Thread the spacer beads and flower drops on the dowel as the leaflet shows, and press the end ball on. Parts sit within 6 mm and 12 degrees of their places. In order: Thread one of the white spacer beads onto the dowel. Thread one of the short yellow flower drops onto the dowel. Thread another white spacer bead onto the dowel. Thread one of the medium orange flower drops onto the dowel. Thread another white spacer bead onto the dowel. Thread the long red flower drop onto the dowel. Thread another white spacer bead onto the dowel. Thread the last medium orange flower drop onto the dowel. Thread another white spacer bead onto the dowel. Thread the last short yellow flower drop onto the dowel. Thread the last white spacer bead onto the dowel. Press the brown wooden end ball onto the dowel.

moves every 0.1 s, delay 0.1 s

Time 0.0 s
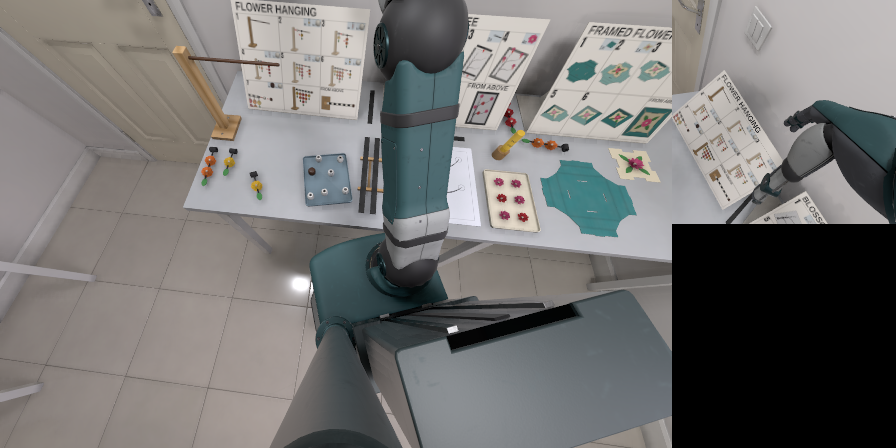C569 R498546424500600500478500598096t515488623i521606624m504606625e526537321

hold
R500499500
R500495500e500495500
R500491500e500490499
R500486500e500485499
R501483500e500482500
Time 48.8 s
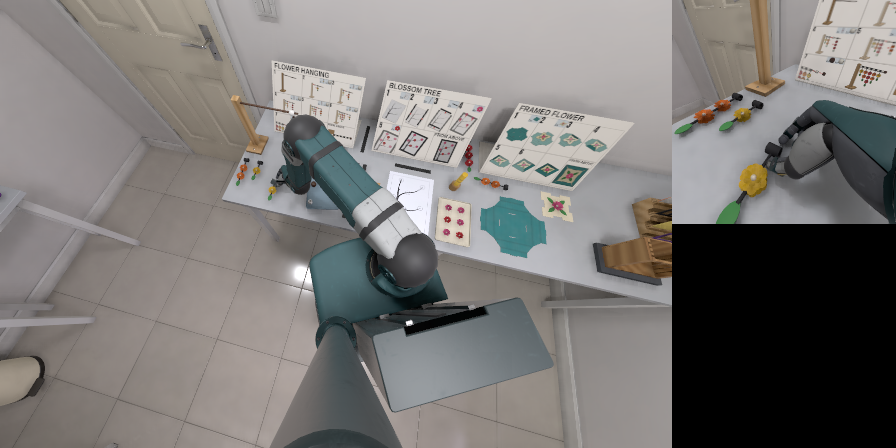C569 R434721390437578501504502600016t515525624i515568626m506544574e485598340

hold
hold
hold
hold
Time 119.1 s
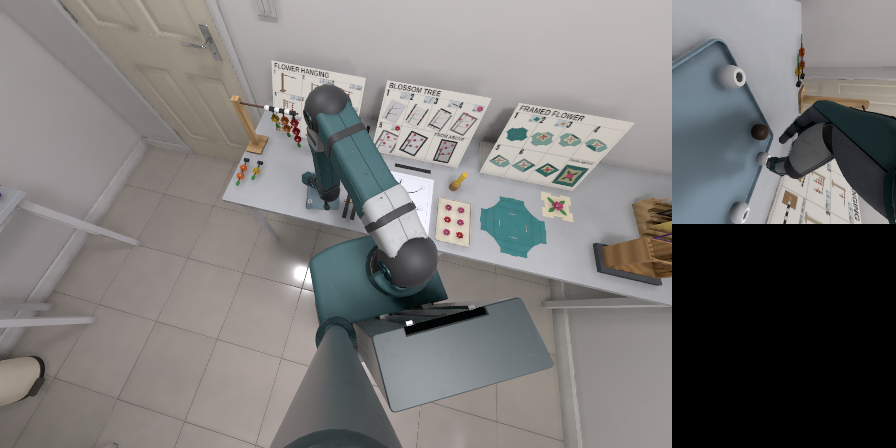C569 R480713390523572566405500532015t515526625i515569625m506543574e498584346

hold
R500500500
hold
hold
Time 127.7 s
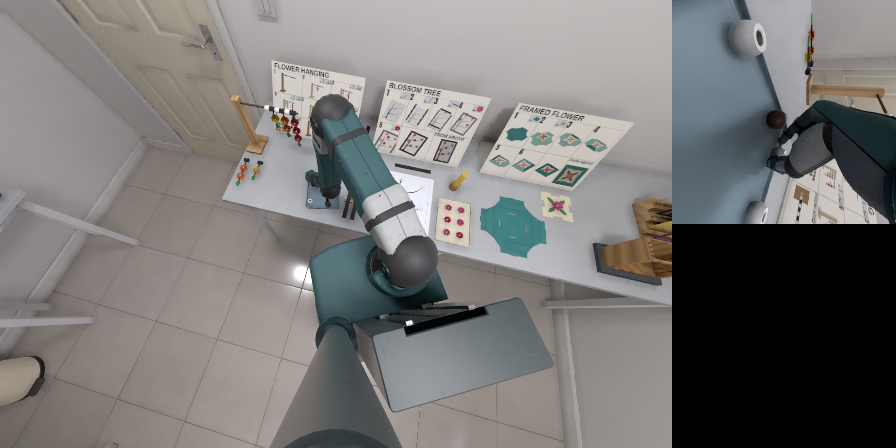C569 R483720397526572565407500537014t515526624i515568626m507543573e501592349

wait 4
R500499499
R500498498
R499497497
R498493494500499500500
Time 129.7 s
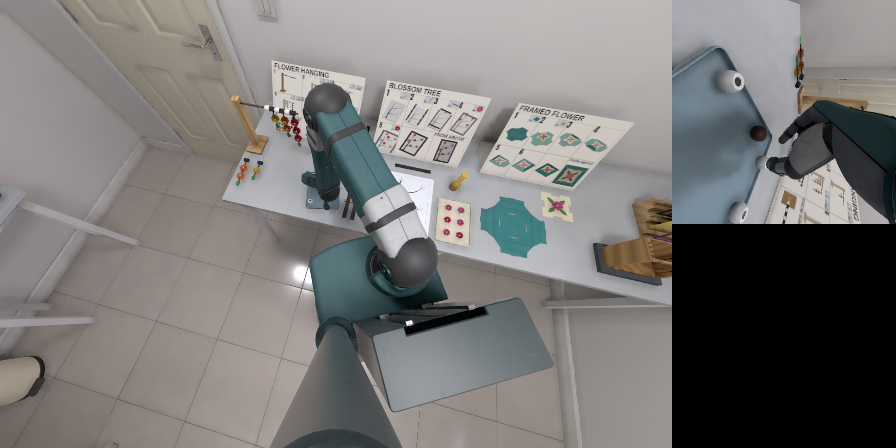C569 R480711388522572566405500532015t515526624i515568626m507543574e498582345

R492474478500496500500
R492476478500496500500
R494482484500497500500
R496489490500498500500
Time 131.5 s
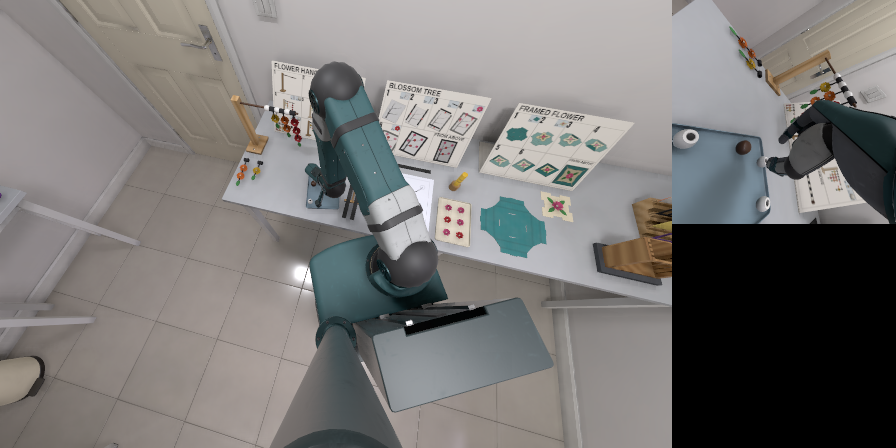C569 R483702385505592539435474571015t515526624i515568626m507543574e503571343

R519506517488528527500
R520507516489528528500
R519508515489528528500
R516509514489528529500
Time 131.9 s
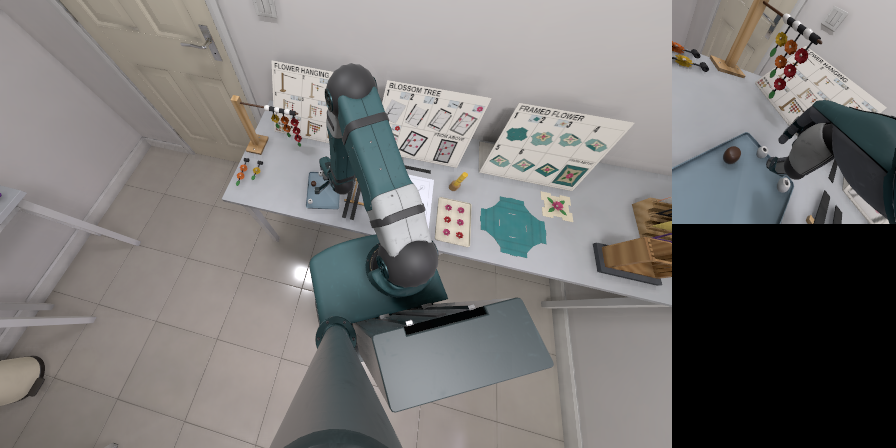C569 R490705391479595525482471594015t515526624i515568626m507543574e510575348

R512511513491526528500
R506512510492522525500
R501511507493517521500
R499509504496511514500
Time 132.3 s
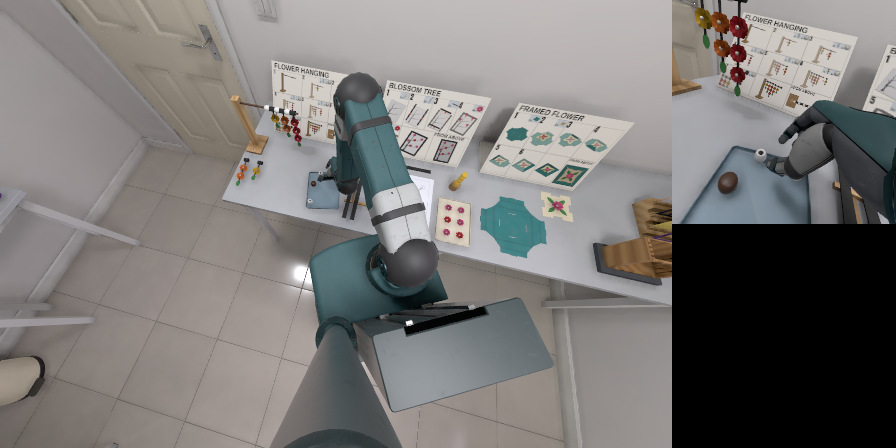C569 R492709395452584525526487596015t515526624i515568626m507543574e514582351

R499506502498506509500
R499502500499503504500
R500500500
hold
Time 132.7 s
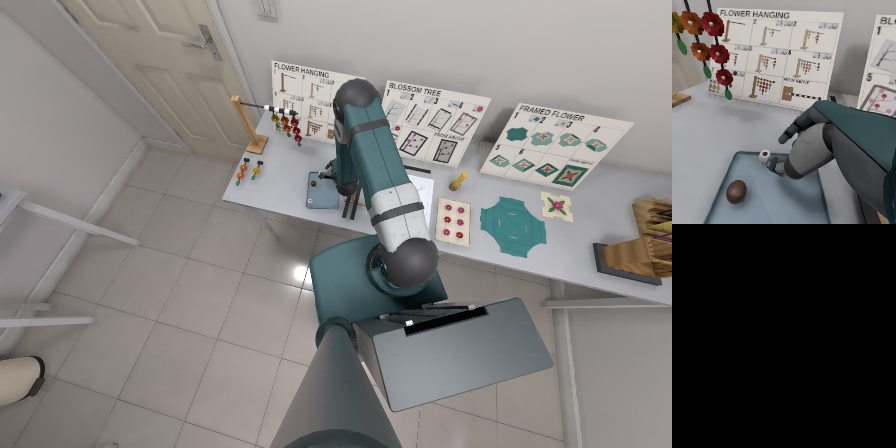C569 R491711396445579527535493593015t515526624i515568626m507543574e514586352

R501500500500500500500
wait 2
R499502501
R497505502
R494509504500499500500
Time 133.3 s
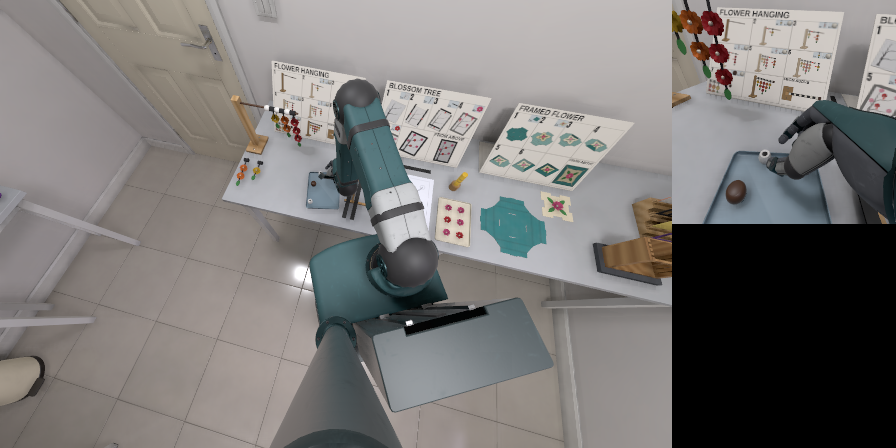C569 R491712397445579527535493593015t515526624i515568626m507543574e513587353

R492512505
R491513505500498500500
R491513505
R494510503500499500500
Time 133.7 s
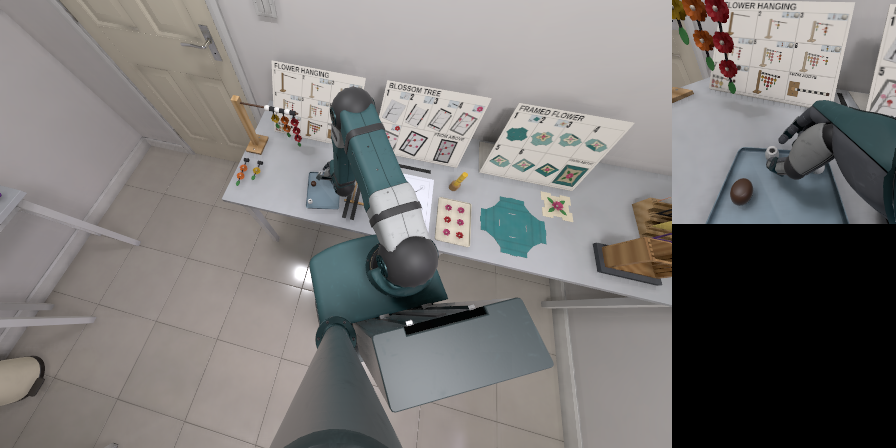C569 R488717399444579525533493594015t515526624i515568626m507543574e512591353

R496506502
hold
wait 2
R499500500t500505500i500494500
R498500500500499500500
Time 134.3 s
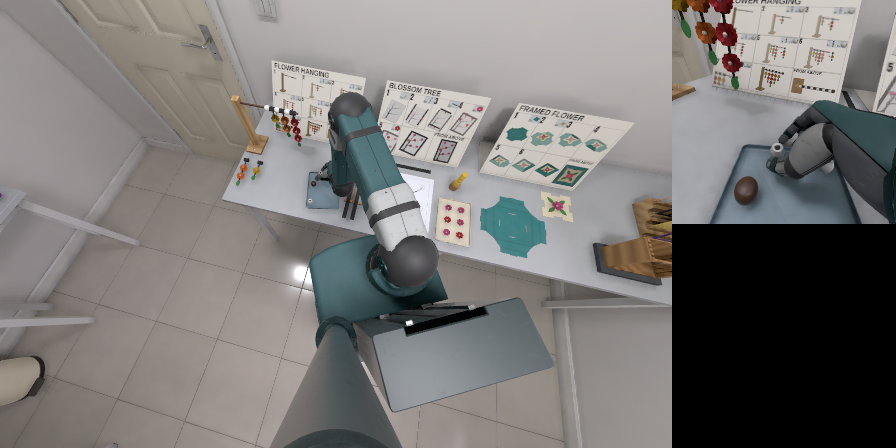C569 R486719399444579525532493594015t515526624i515568626m507543574e511594353

Ri500493500
R500500501500500500500t500504500i501493500
Rt500502499i501496498
Rt500504499i501496498m500500497
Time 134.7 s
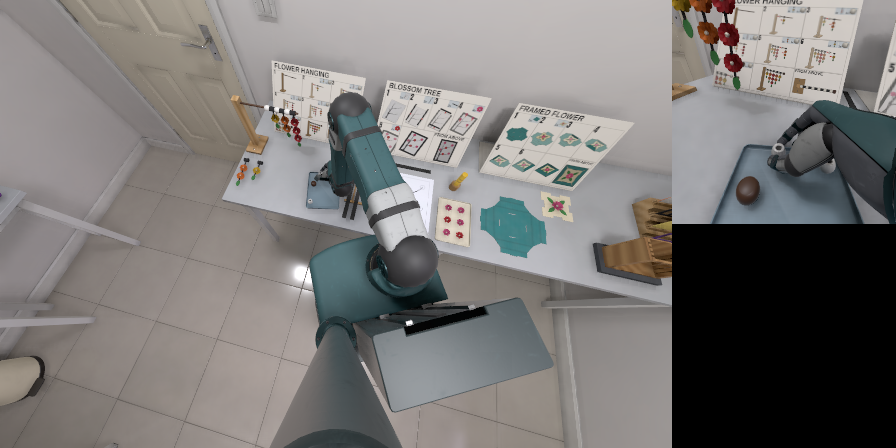C569 R486719400444579525532493595009t515529625i516562626m507543574e510594353

hold
Rm500500497
Rm500500497
hold
R500499500
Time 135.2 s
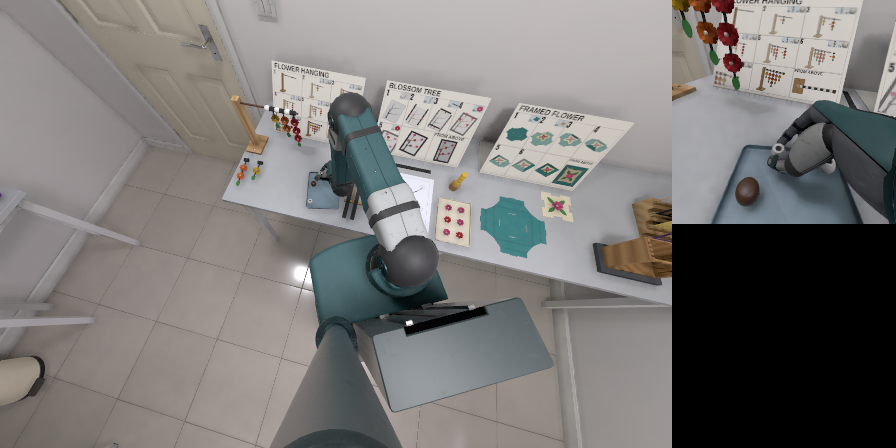C569 R486719400444579525532493595009t515529624i516562625m507544570e510594353

R500495500m500500498
R500489500
R500478502500503504500t501505499
R500468505500507510500
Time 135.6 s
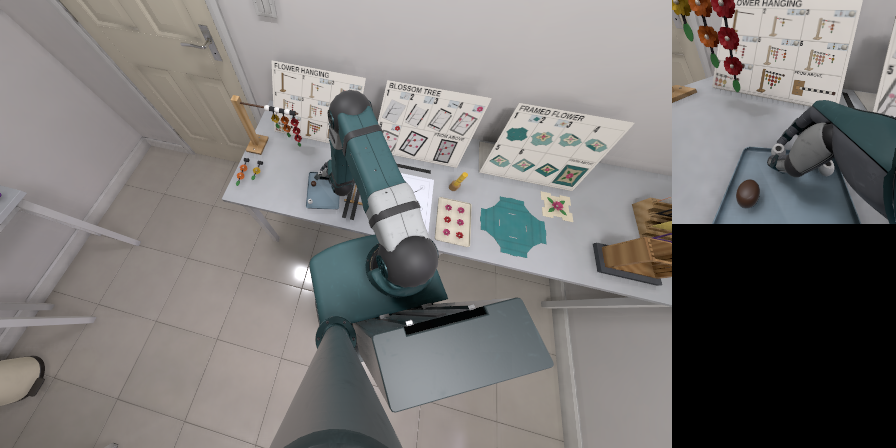C569 R486717400444579525532493595009t515529624i516562625m507544568e511592353

R499464511499513520500
R499464516498519529500i500496499
R500464518498521535500m500500499
R500464519498520537500t500505499
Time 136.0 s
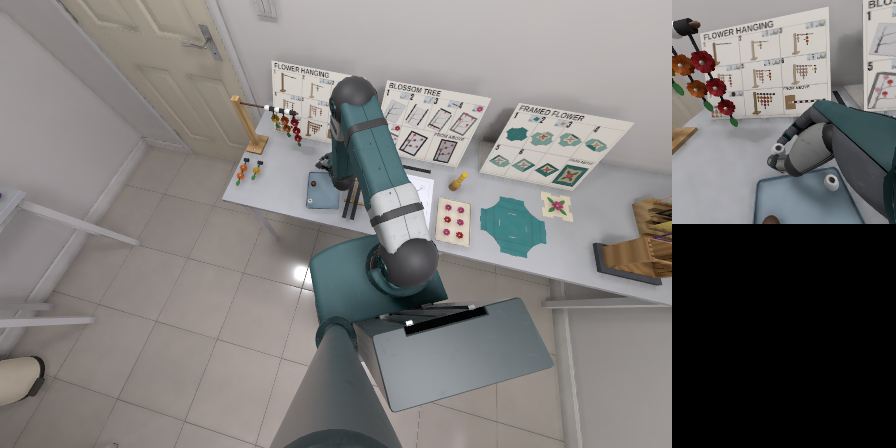C569 R485702404430562536549506587008t516529624i516562625m507544568e512583351

R499464520498519538500
R498465520498517539500
R498465520498516540500
R497465521497514540500
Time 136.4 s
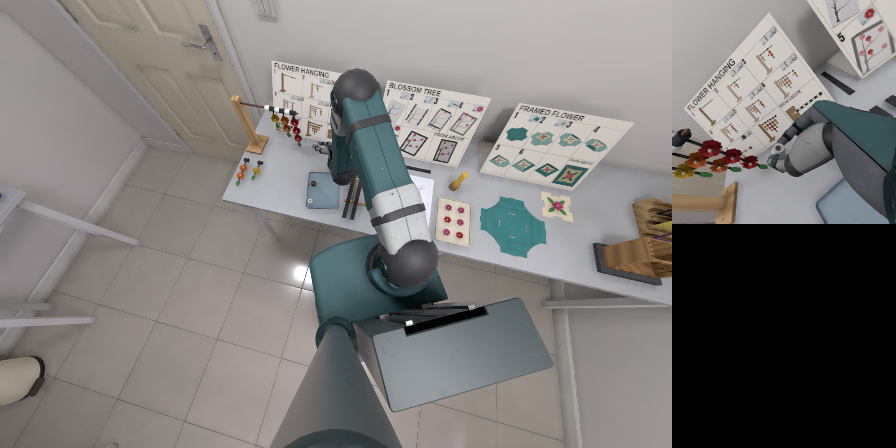C569 R484685413420520556559540570008t516530624i515562625m507544567e512579350

R496465520496512540500
R495466519497510539500
R487473518497505531500
R479482515498501521500
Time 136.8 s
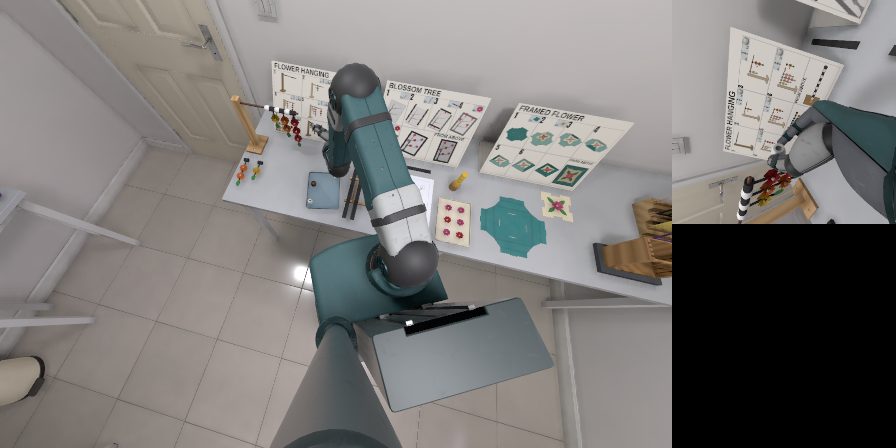C569 R482666424435474571533575558008t516530624i515562625m507544567e511575348

R479491510499499510500
R486498505499499503500
R493500501500499501500
hold
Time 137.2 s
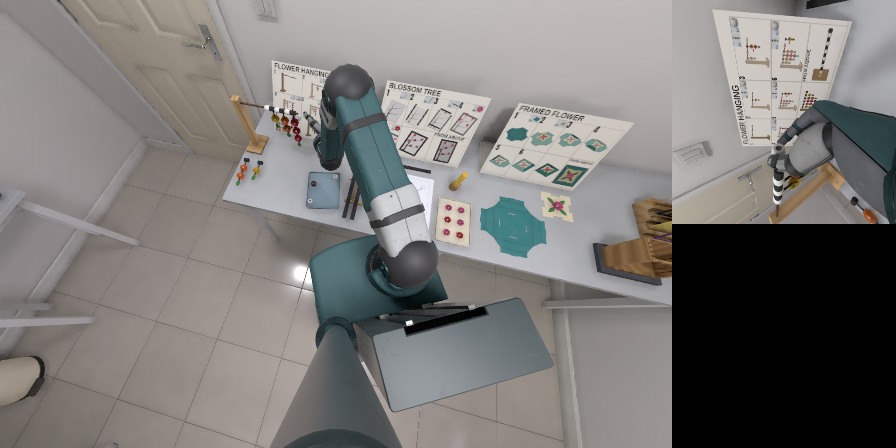C569 R475663428438466571522579557008t516530624i515562625m507544567e508575347

hold
R500500500
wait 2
R496501501505499498500
R492501503509498496500
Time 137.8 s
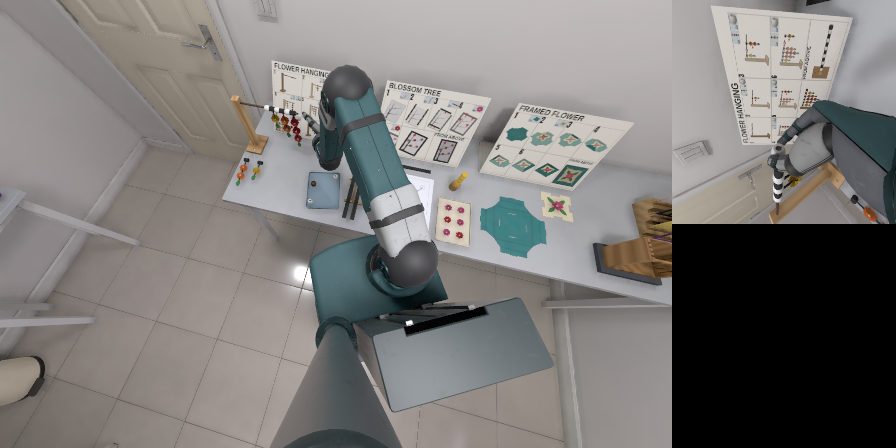C569 R474663428438465570522579558008t516530624i515562625m507544567e507577347

R492501503508498497500
R493501502505499498500
R493500502503499499500
R492500502501499500500
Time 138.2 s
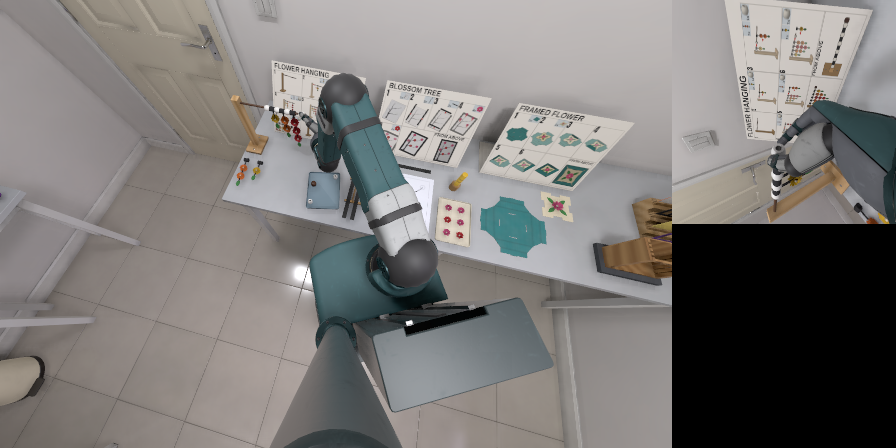C569 R471663428435461565523572566008t516530624i515562625m507544567e506580348

R492500502500499500500
R491500502500499500500
R489500503500498500500
R488500503
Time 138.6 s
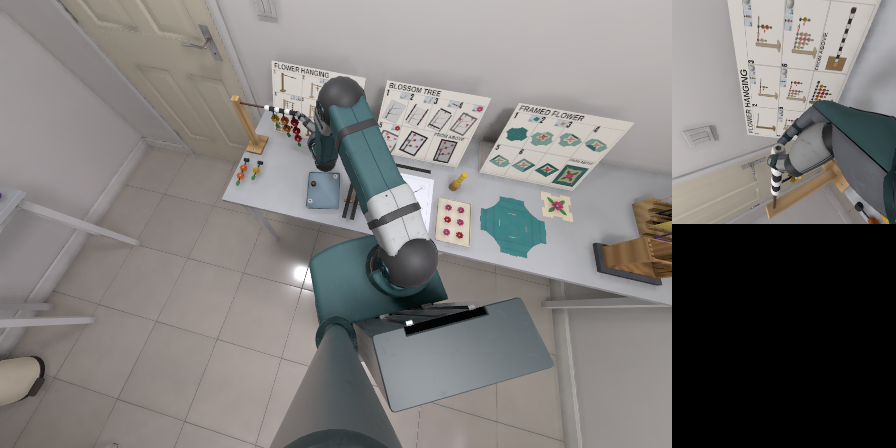C569 R467663429434461564522571567008t516530624i515562625m507544567e505582348

R488500503500498500500
R490500503
R494500502
hold
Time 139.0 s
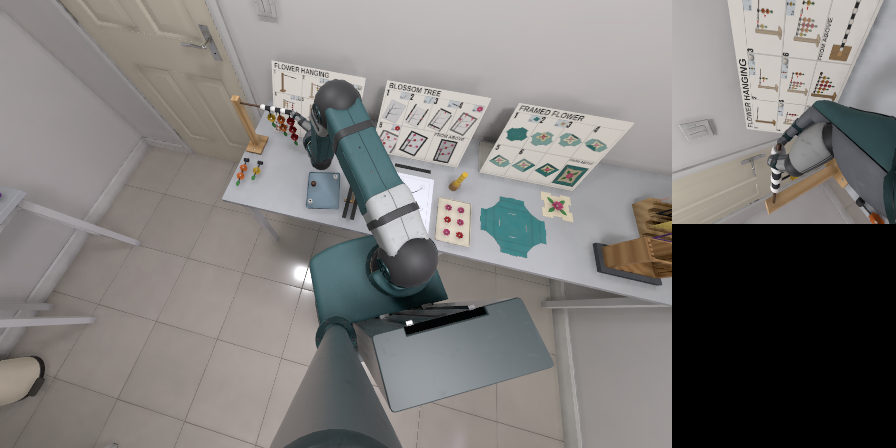C569 R463663431432460562520571567008t516530624i515562625m507544567e503583348

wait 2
Rt500503499i500498499
Rt499500500i500499500
R501500500t500498500i500502500
R502500500t500496500i500504500
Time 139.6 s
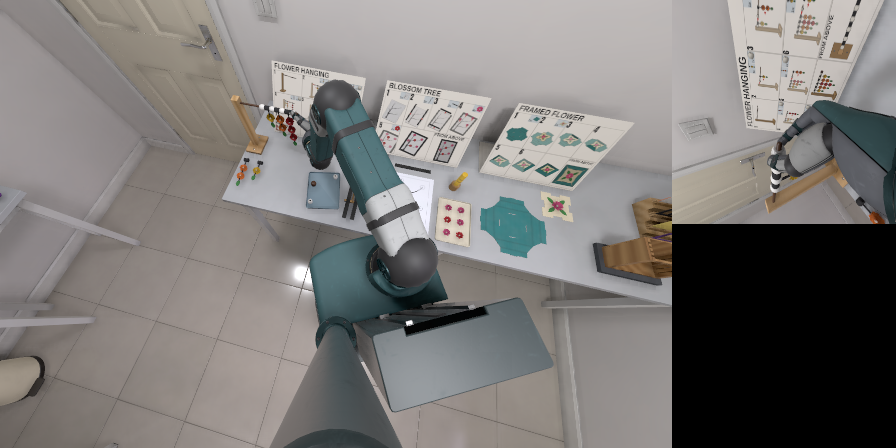C569 R462663431432461562520571567009t515529624i515562625m507544567e503583348

R505500499t500496500i500505500
R509500496500501499500t500498500m500500501
R518502490500502497500i500503500m500500502
R523505483500502493500
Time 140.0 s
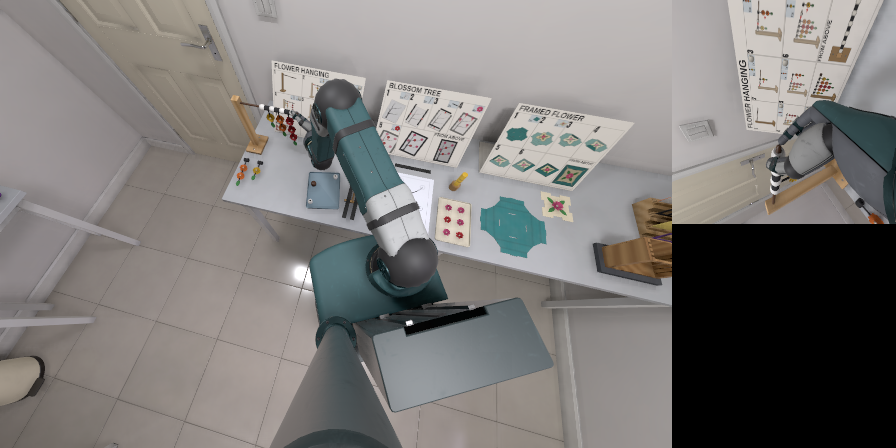C569 R464663430432461563521571567015t515525624i515567625m507544567e504582348

R512513472501498482500m500500502
R494520465503493471500m500500502
R475520472504488465500
R461517486504485463500m499500502
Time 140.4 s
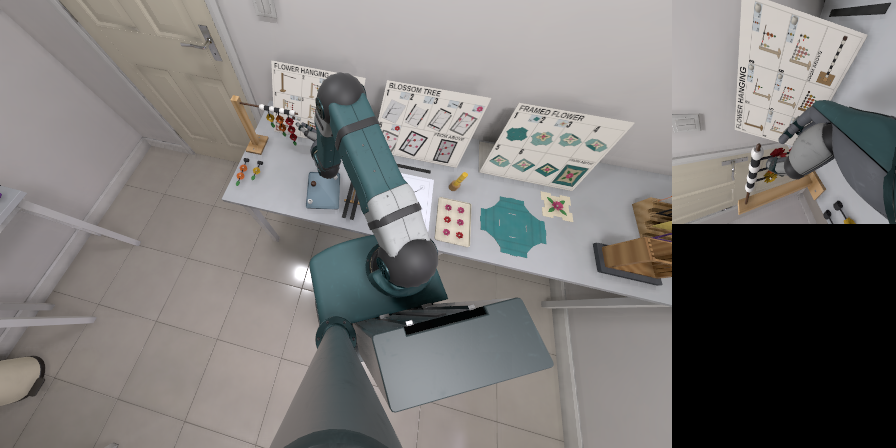C569 R467670417420484558539559571016t515525624i515568625m507544570e503578346

R450513498504482463500m499500502
R444510505504481465500m500500502
R441508509504480467500m500500502
R441507510505479468500m500500502
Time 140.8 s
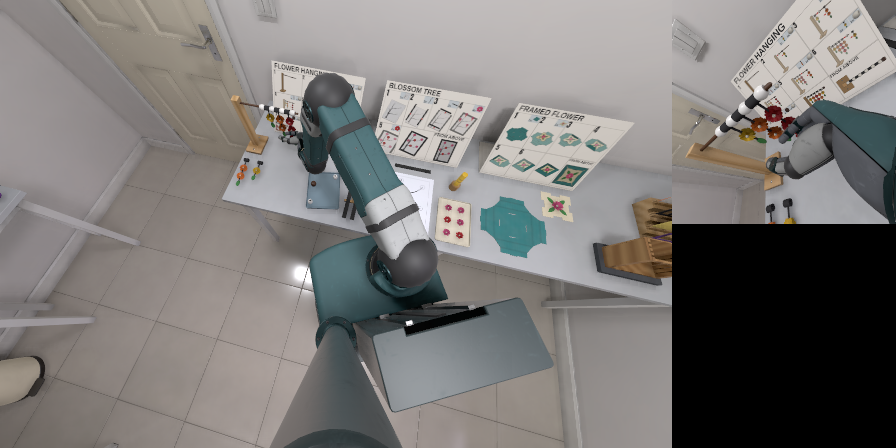C569 R448677416410522538544535583016t515525624i516569625m506543572e498576343

R441507510506477468500m500500502
R441508511506476469500
R442511511506477472500
R445513510505478475500
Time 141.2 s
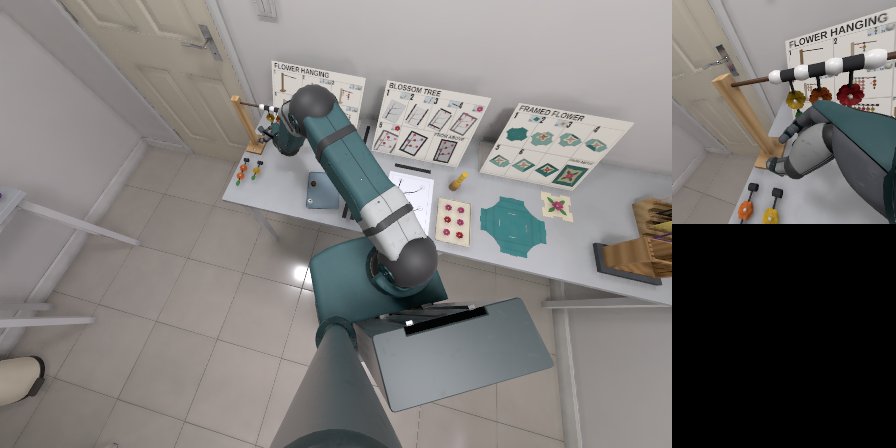C569 R420683420424564510521509597016t515525624i516568625m506543574e488584340

R456517506504483483500
R468519503503490491500
R481516501501495496500
R489511500500498499500
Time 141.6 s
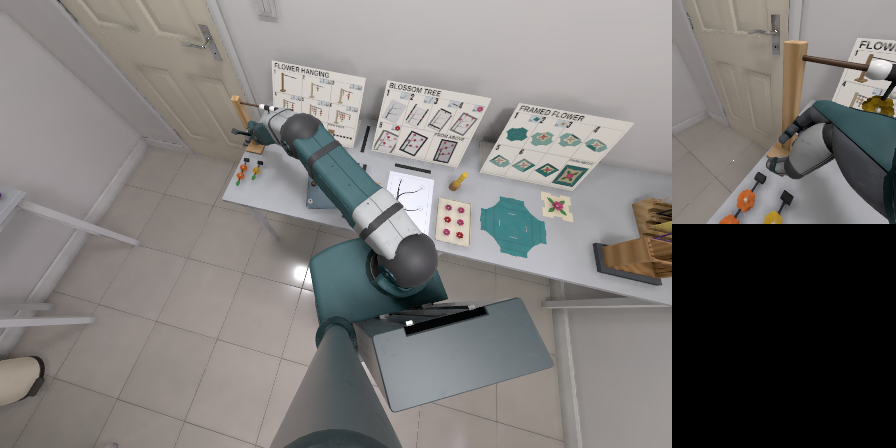C569 R405690422439579499501502600016t515525624i516568625m506543574e484597339

R496506500
R499502501
hold
hold
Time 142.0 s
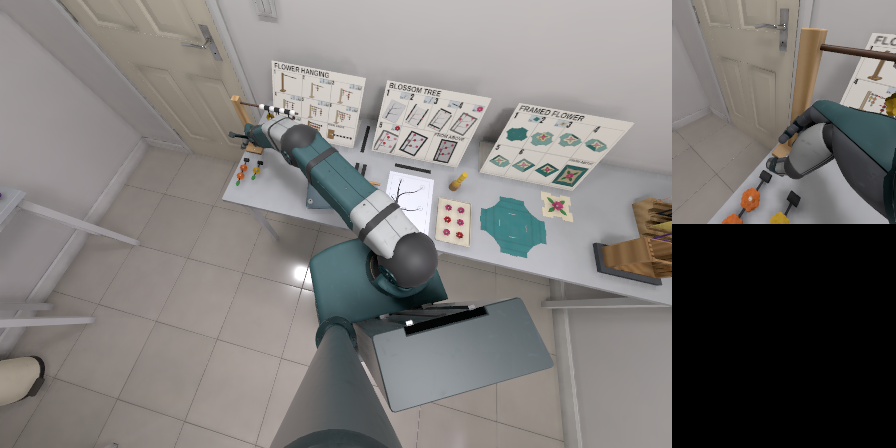C569 R401693422440580498499502600016t515525624i516568625m506543574e483602339

hold
hold
R500502500
R500508500e500508500
R500516500e500516500
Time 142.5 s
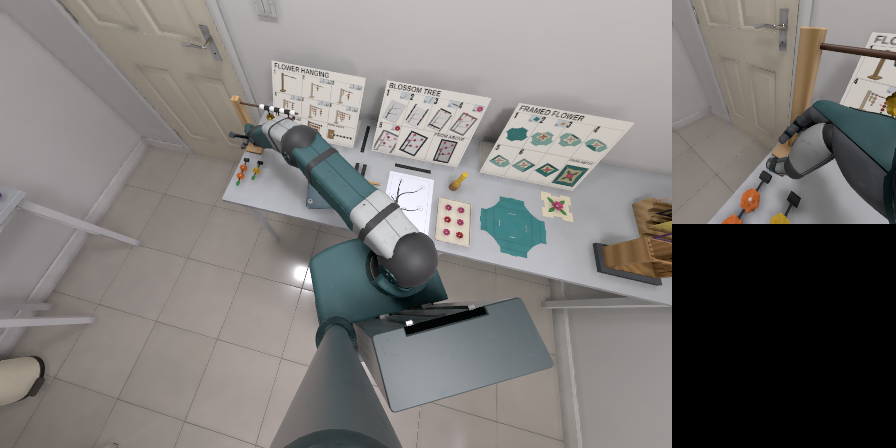C569 R401694422439580498499502600016t515525624i516568625m506543574e483603339

R500523500e500522500
R500523500e500522500
R501517500e500517500
R501514500e500514500
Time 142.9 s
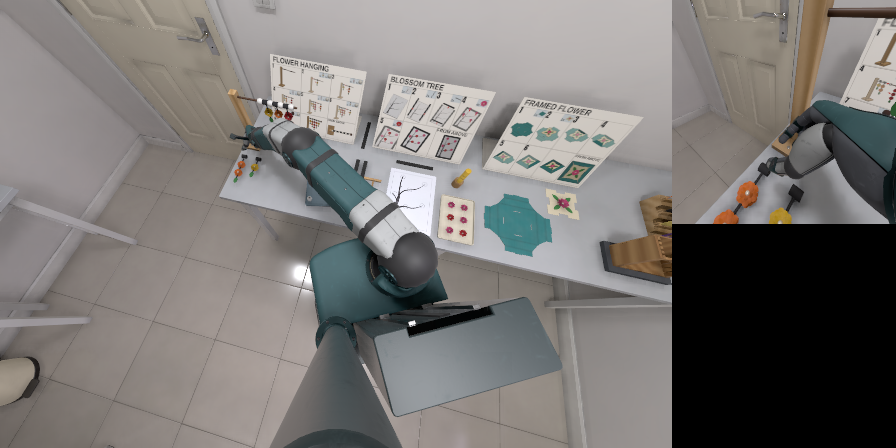C569 R402696422439580498499502600016t515525624i516568625m506543574e483604339

R500514500e500515500
R500516500e500517500
R500518500e500519500
R500516500e500517500
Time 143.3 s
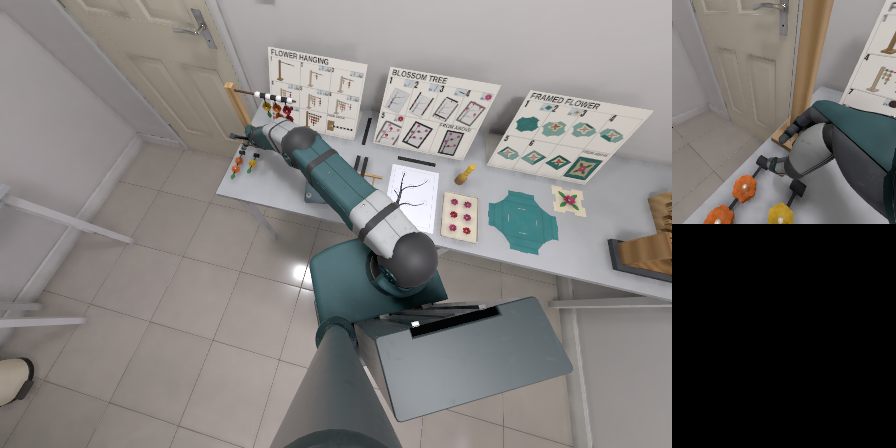C569 R402695422439580498499502600016t515525624i516568625m506543574e483604339

R500509500e501509499
hold
hold
hold
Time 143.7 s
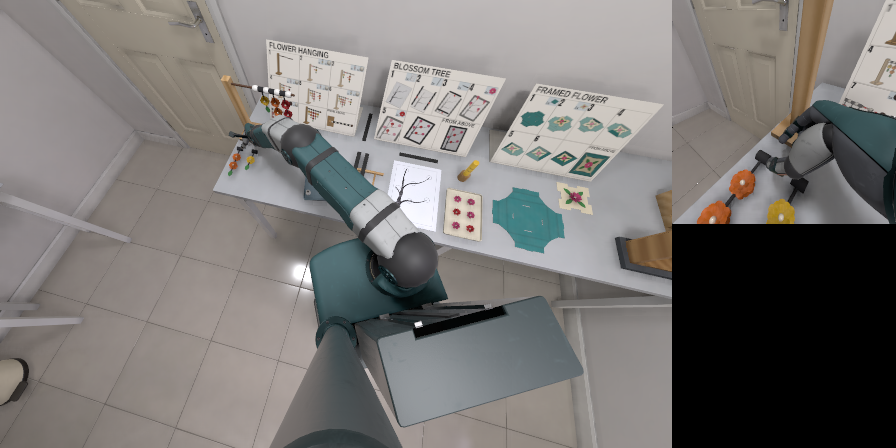C569 R402693422439579498499502600016t515525624i516568625m506543574e483602339

hold
R499502500
R498505500500500501500
R495509499500500502500
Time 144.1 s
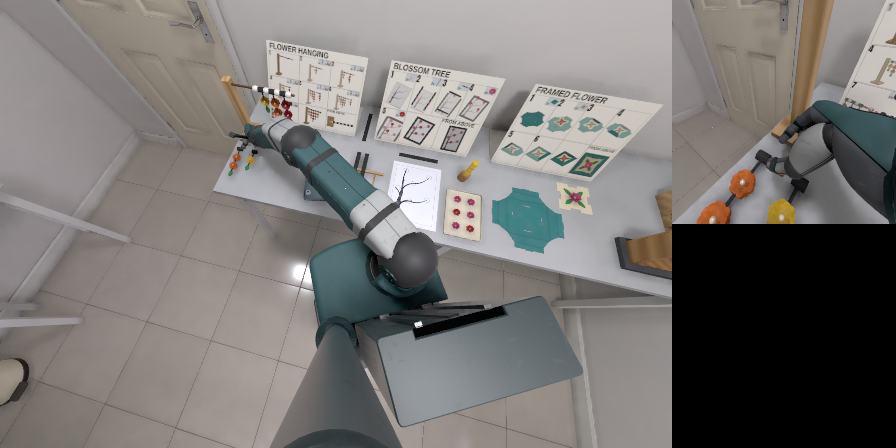C569 R401694422439579498499502600016t515525624i516568625m506543574e483603339

R492512499500500502500
R491514499500500502500
R491514500
R493510500
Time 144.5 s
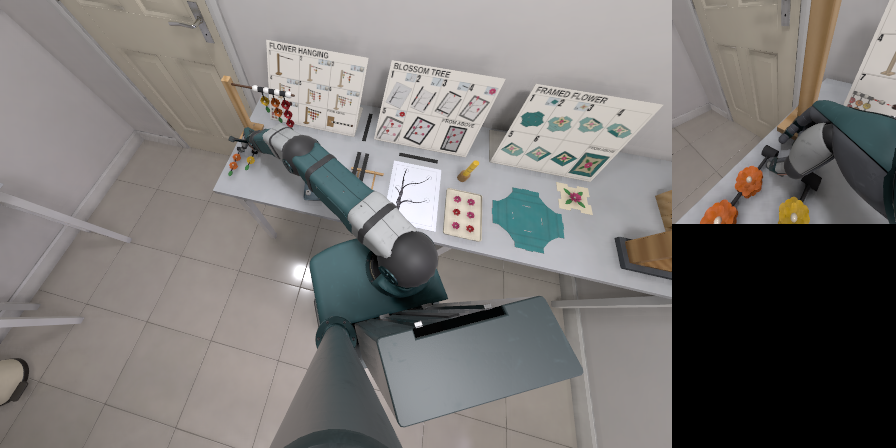C569 R398699422437578498499502600016t515525624i516568625m506543574e482610338

R495506499500499500500
hold
hold
hold
